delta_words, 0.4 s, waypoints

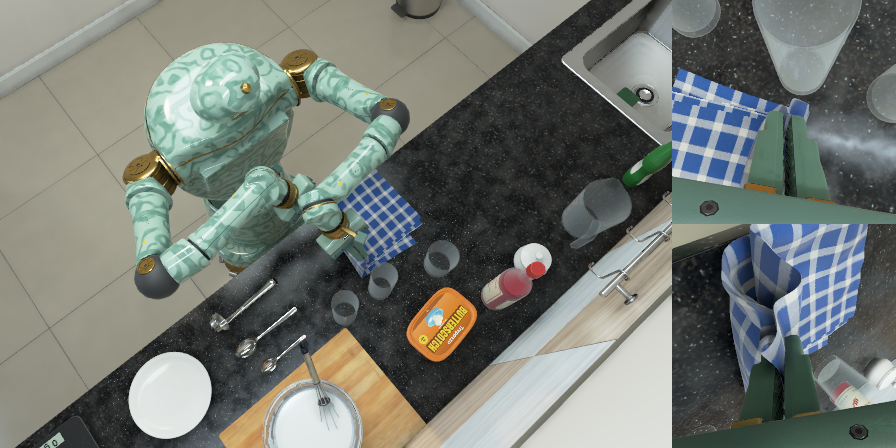R -42 1164 451, 62 78 5, 59 -51 63, 4. L 52 1155 327, 46 85 -27, -73 19 -66, 4. Camera 1280, -1 94 33, 100 1 0

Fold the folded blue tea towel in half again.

R left 38 down 53 near 31 tipaway 2 tipleft 1 close 3 L left 44 down 58 near 35 tipaway 0 open 1
